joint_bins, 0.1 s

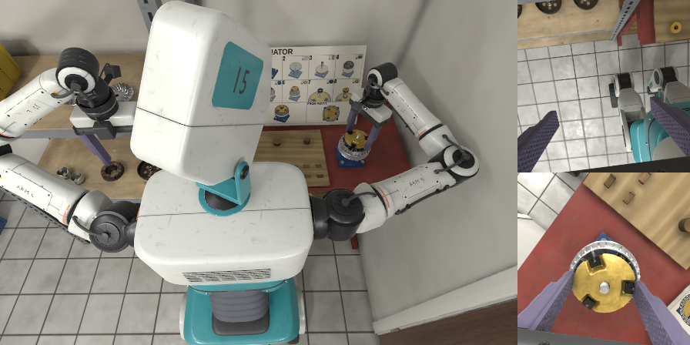R joints 88 73 -78 98 -90 100 86, 438 -425 121, 0 0 -100, 88 48 0, 83. L joints 134 60 -77 125 -39 114 -101, 231 240 331, 0 0 -100, 0 -100 0, 128. Torso joints 305. Base. Camera -215 -67 912, 55 0 -83, -4 -100 -2

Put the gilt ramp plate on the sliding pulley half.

127 128 128 128 128 127 128 145 128 128 128 128 128 128 128 255 128 128 128 128
